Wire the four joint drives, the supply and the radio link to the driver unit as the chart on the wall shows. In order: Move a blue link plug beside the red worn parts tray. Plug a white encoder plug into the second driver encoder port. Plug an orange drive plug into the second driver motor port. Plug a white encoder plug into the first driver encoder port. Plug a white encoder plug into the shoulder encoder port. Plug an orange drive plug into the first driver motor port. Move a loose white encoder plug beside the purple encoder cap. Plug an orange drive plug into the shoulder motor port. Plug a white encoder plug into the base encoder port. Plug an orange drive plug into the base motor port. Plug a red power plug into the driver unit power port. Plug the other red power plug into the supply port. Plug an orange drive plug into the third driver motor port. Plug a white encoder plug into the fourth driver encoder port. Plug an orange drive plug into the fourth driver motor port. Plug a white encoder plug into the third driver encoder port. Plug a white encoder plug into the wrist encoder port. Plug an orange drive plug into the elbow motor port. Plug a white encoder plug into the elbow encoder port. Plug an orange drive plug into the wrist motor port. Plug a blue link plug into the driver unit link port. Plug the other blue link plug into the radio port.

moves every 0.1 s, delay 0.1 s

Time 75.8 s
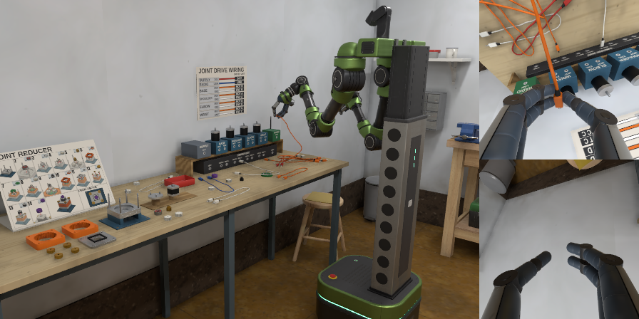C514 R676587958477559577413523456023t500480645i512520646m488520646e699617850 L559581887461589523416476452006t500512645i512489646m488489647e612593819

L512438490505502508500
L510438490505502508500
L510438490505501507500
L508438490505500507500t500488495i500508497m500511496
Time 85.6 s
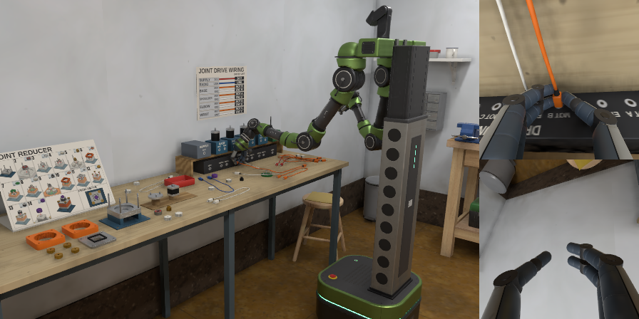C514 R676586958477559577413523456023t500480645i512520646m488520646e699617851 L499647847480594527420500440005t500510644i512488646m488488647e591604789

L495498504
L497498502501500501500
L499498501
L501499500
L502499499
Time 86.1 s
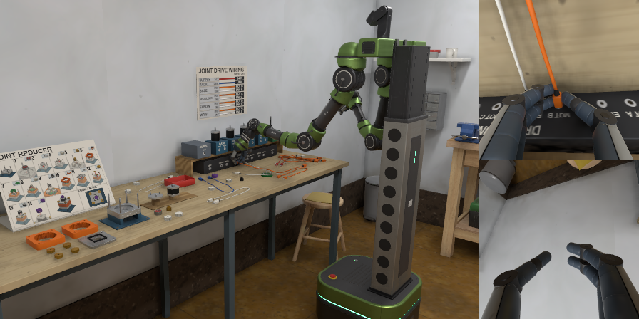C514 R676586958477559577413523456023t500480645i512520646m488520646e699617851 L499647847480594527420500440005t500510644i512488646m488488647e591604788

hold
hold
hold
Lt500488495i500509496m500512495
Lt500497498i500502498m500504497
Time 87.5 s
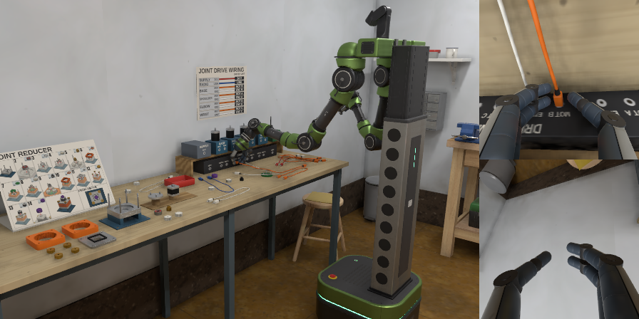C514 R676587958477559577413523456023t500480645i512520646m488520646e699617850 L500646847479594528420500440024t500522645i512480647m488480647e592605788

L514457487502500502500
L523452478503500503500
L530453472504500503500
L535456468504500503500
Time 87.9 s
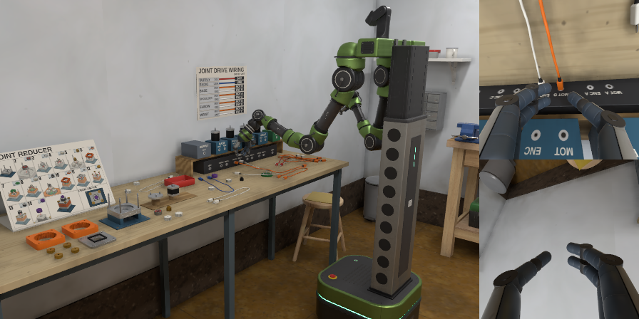C514 R676587958477559577413523456023t500480645i512520646m488520646e699617850 L505631842477593530420499440025t500522645i512480647m488480647e595607785

L537460466505500502500
L539462464505500503500
L539463464504501503500
L540464464504501503500
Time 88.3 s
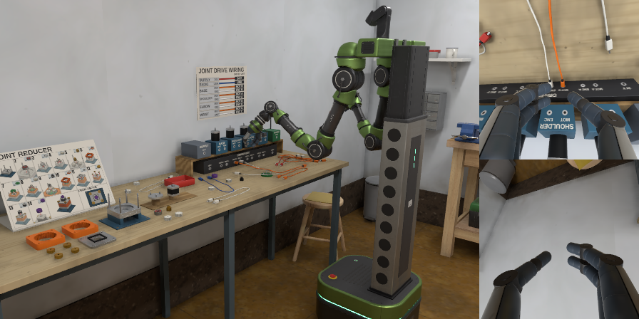C514 R676586958477559577413523456023t500480645i512520646m488520646e699617850 L517618832474590535420500440025t500522645i512480647m488480647e604612777

L539464464504500502500
L536468467503500502500
L529473473502500501500
L520482481
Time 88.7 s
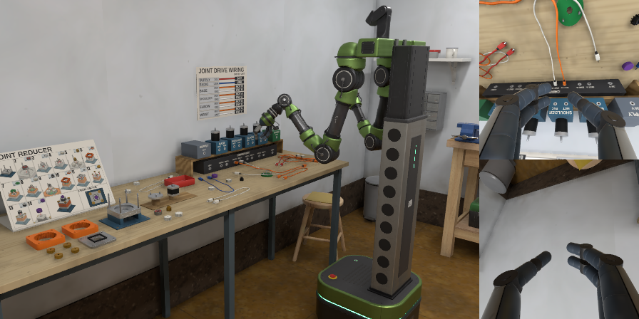C514 R676586958477559577413523456023t500480645i512520646m488520646e699617851 L532604818470587540420500440025t500522645i512480647m488480647e611616770

L510490490
hold
L501499499
hold
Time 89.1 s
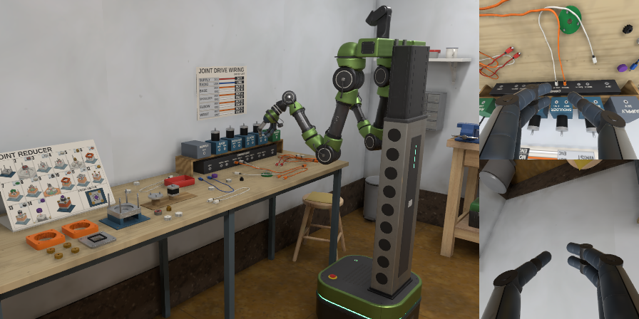C514 R676586958477559577413523456023t500480645i512520646m488520646e699617851 L535600814470587540420500440025t500522645i512480647m488480647e613616769

hold
B500502499
B498506498
B496512495
B494519492
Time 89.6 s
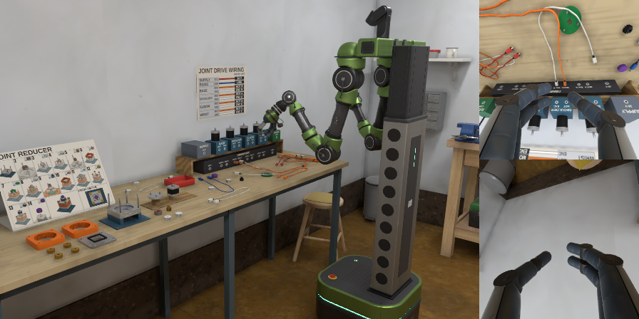C514 R676587958477560577413523456023t500480645i512520646m488520646e699617850 L535600814470587540419500441025t500522645i512480647m488480647e612616768

B492527490
B490533488
B489538485
B488544483
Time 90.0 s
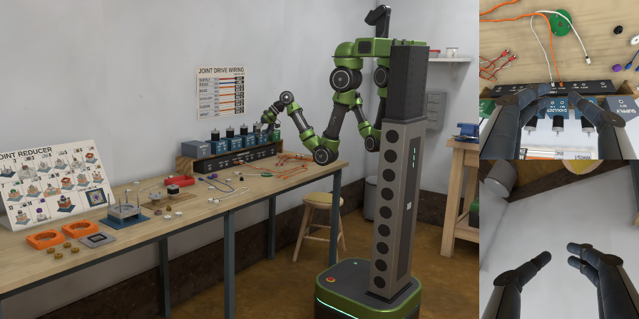C514 R676587947479559578412523459023t500480645i512520646m488520646e696617839 L531600808472587541418500443025t500522645i512480647m488480647e607616760

B486549481
B484553480
B483557478
B483562476
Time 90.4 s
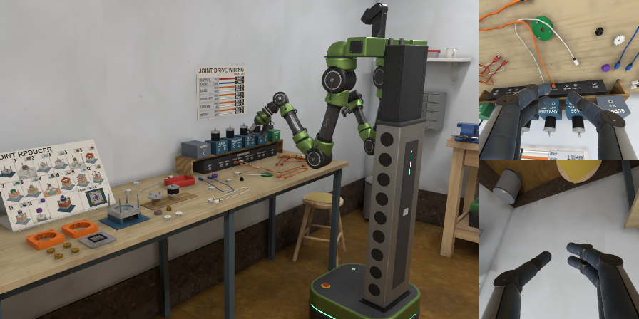C514 R675587928484560579410523464023t500480645i512520646m488520646e689617819 L523600797474587542415500448025t500522645i512480647m488480647e595616745

B482565475
B482566475
B481568474
B481569473
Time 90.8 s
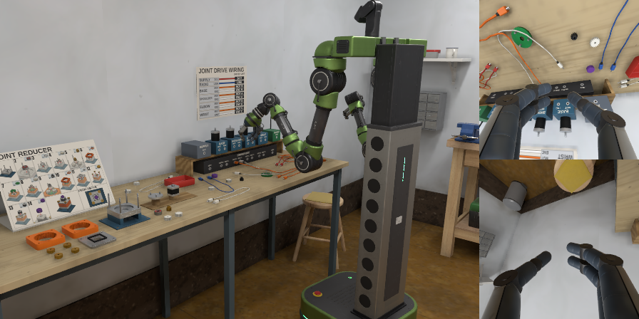C514 R672586902490559580407523471023t500480645i512520646m488520646e677617792 L510600783477587544411500454025t500522645i512480647m488480647e579616726

B481569473
B481569474
B481568474
B481566475
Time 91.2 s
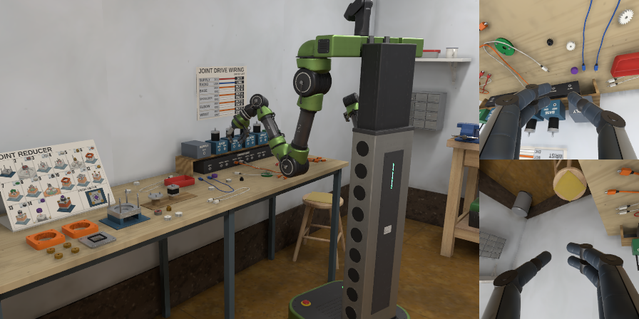C514 R668586878495559580405523478023t500480645i512520646m488520646e663617765 L498600771481587546408500461025t500522645i512480647m488480647e560616707

B482564476
B483561476
B484557477
B485553480
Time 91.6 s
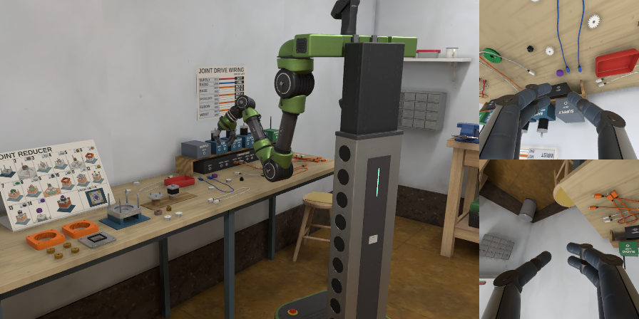C514 R660586850502559580404523486023t500480645i512520646m488520646e648617741 L481600758485587548405500469025t500522645i512480647m488480647e540616690

B486548482
B487543483
B489538485
B491532488
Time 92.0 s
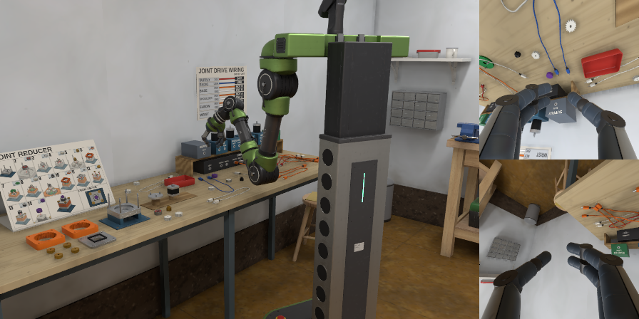C514 R653586831507559580403523491023t500480645i512520646m488520646e635617723 L469601750488587548403500475025t500522645i512480647m488480647e525616679

B492525491
B494519493
B497512495
B499505497
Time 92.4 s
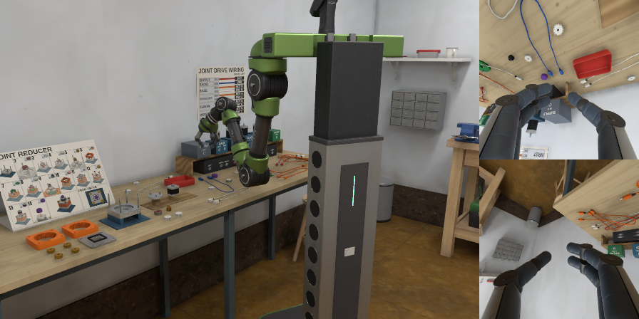C514 R649586821510559580403523494023t500480645i512520646m488520646e628617713 L463601745489587549403500477025t500522645i512480647m488480647e516616673

hold
hold
hold
hold
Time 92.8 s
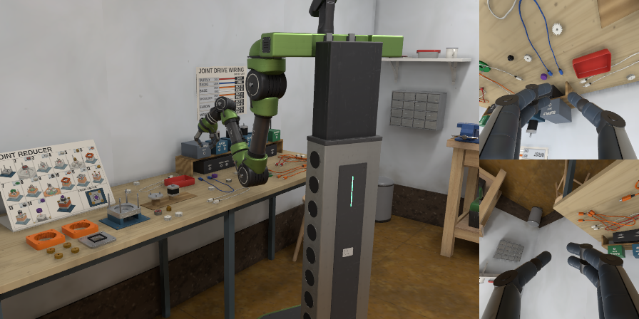C514 R649587820510559580403523495023t500480645i512520646m488520646e627617713 L463600746489587549402500478025t500522645i512480647m488480647e515616673

hold
hold
hold
hold
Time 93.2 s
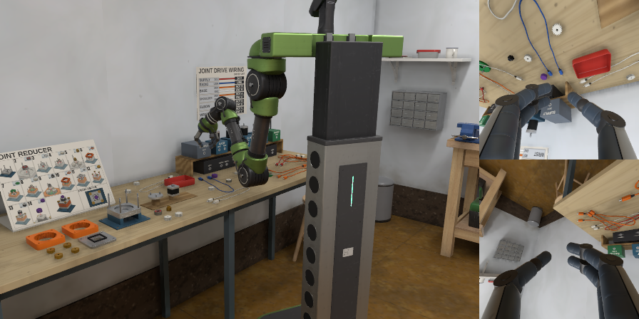C514 R649586820510559580403523495023t500480645i512520646m488520646e627617712 L463600745489587549402500478025t500522645i512480647m488480647e515616672

L493504505
L484510512500501500500
L474516519497506501500
L468519524493512501500
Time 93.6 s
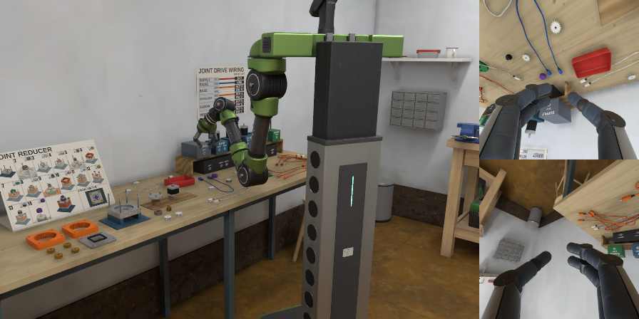C514 R649586820510559580403523495023t500480645i512520646m488520646e627617712 L460602747489587549402500478025t500522645i512480647m488480647e514616673

L464519528491516502500
L462518529490517502500
L461516529490518503500
L461514529490518503500
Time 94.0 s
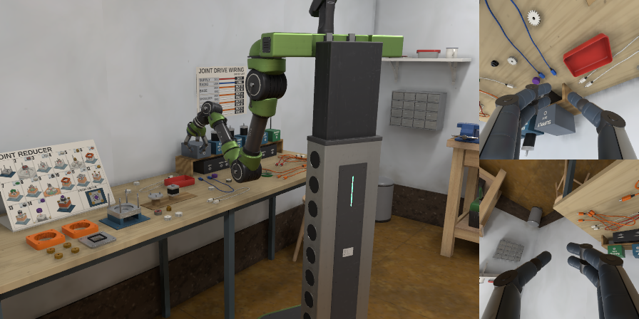C514 R649587820510559580403523495023t500480645i512520646m488520646e627617712 L448609757496591541400497496025t500522645i512480647m488480647e507613681

L461513530490519503500
L461513530490518503500
L462515529490518503500
L463519529490518503500
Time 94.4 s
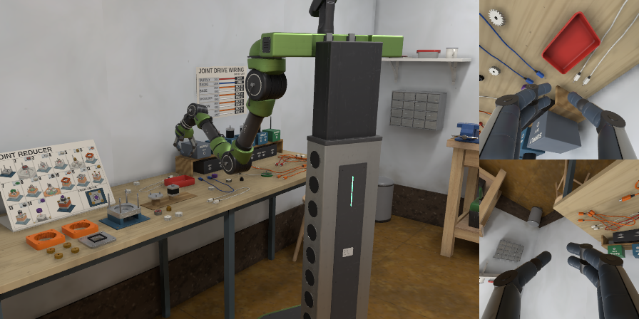C514 R649586820510559580403523495023t500480645i512520646m488520646e627617712 L434615768501596528402496519025t500522645i512480647m488480647e497606691

L464523528490519503500
L466526527490519502500
L469528526491518502500
L472529525491517503500
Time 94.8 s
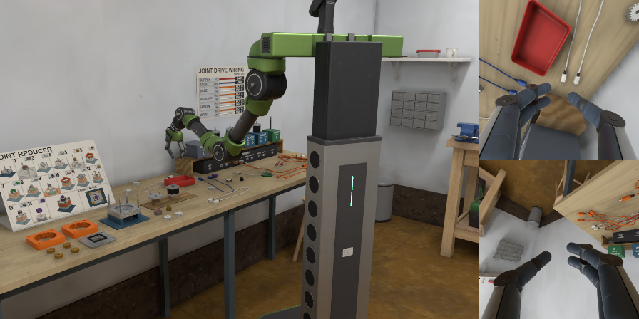C514 R649586820510559580403523495023t500480645i512520646m488520646e627617712 L421623778504599514409498542025t500522645i512480647m488480647e487597701

L476527521494513503500
L481522516496508502500
L489513509
hold
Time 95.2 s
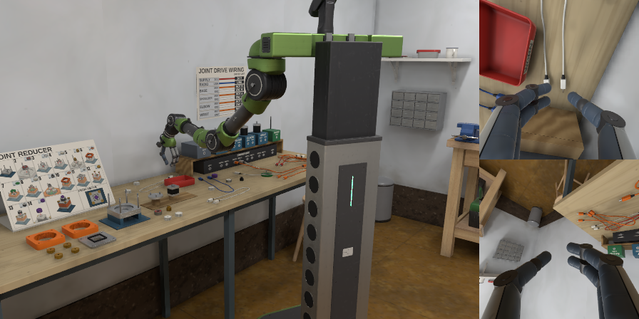C514 R649586820510559580403523495023t500480645i512520646m488520646e627617712 L412634787504600504418501557025t500522645i512480647m488480647e480587708

hold
hold
hold
L501506500501498500500
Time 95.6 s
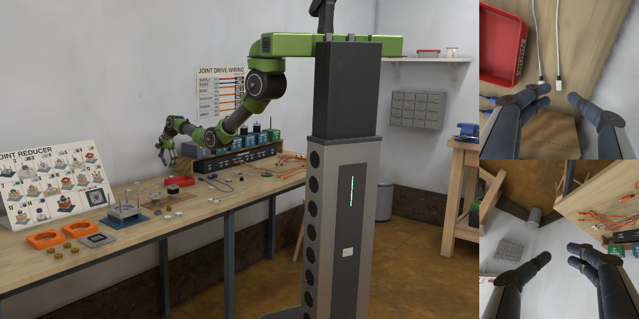C514 R649586820510559580403523495023t500480645i512520646m488520646e627617712 L410635788503600504418500558025t500522645i512480647m488480647e479585709

L501515501501496500500
L502525501500493500500
L502529501500492501500
L502527501500494501500
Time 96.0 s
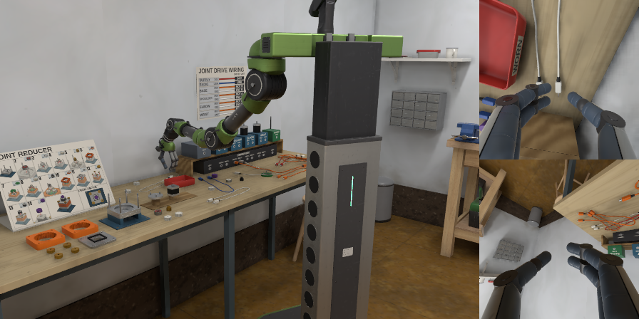C514 R649586820510559580403523495023t500480645i512520646m488520646e627617712 L410640788503600505416500554025t500522645i512480647m488480647e479585710

L501522500
L501515499
L501511499500499500500
L501507499
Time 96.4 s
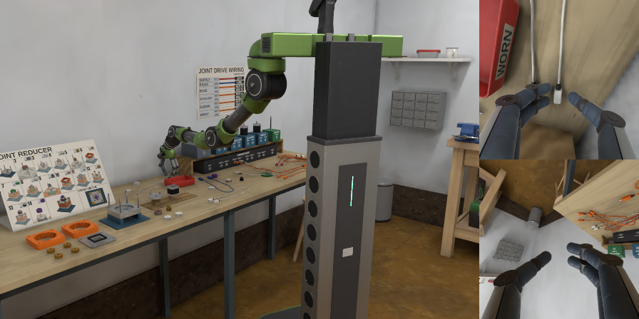C514 R649586820510559580403523495023t500480645i512520646m488520646e627617712 L411649789502600505413500549025t500522645i512480647m488480647e480585711

hold
L501502499
hold
hold
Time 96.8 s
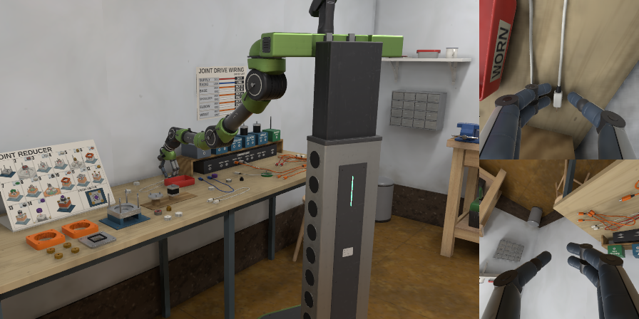C514 R649586820510559580403523495023t500480645i512520646m488520646e627617712 L411650789502600505413500549025t500522645i512480646m488480647e479584711

Lt500496500i500503501m500505500
Lt500495500i500504500m500506500
hold
Lt500495500i500505500m500506500
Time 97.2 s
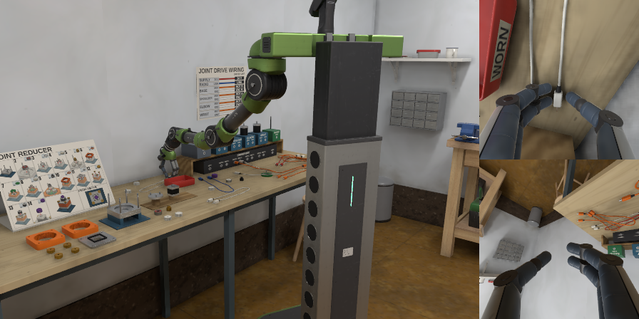C514 R649586820510559580403523495023t500480645i512520646m488520646e627617712 L411650789502600504413500548019t500518645i512481647m488484647e479584711

Lt500495500i500505500m500506500
Lt500495500m500506499
Lt500498500i500505500m500501499
Lt500501500i500505500
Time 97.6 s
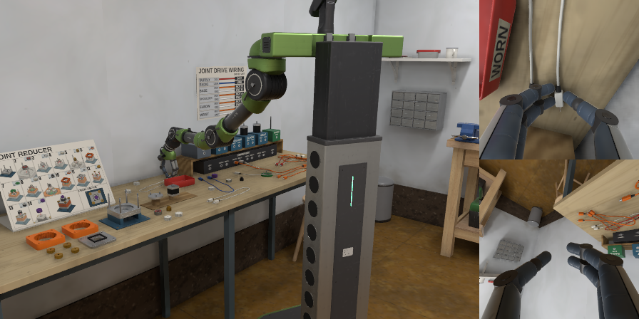C514 R649586820510559580403523495023t500480645i512520646m488520646e627617712 L411650789502600505413500549010t500514646i512485646m488488647e479584711

hold
Lt500501500i500505500m500501500
hold
Lt500498500i500501500m500501500
